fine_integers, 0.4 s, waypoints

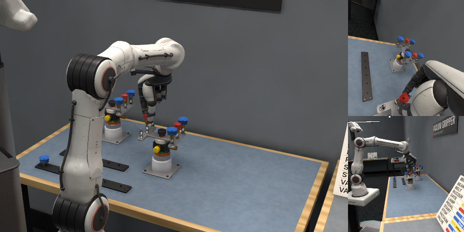R 523 313 205, -5 -4 -100, 34 94 -5, 6, tips 22 48 176, 22 86 177, 10 64 89, -15 60 80, -31 60 72. Camera -455 -955 917, 60 69 -41, 76 -65 1
52323,31300,20529,-5332,-30497,727,631,2158,4754,17601,2204,8623,17740,973,6406,8923,-1456,6028,7970,-3092,5954,7230

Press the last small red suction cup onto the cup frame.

52274,31373,19771,-5329,-30492,725,0,2311,5778,17292,2408,7558,17459,964,6414,8925,-1488,6049,7967,-2996,5877,7238
